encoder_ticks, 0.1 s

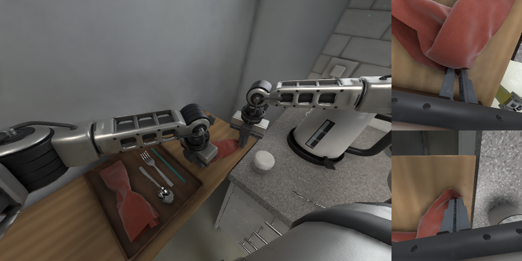R joints 85 72 -102 111 -95 74 -87, 378 -326 17, -4 4 -100, -81 -59 0, 2. L joints 77 -8 -95 81 -105 78 24, 364 -147 13, 5 -12 -99, -92 -40 0, 10. Torso joints 476. Base. Head -22 45. Camera 115 -30 442, 66 -27 -71, -37 -93 0
3010,2862,886,3306,971,2895,1059,2,2922,1961,963,2970,851,2935,2319,10,476,0,0,2048,1797,2560

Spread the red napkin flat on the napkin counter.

3010,2862,886,3305,972,2896,1058,6,2919,1962,962,2963,854,2934,2311,10,476,0,0,2048,1798,2560
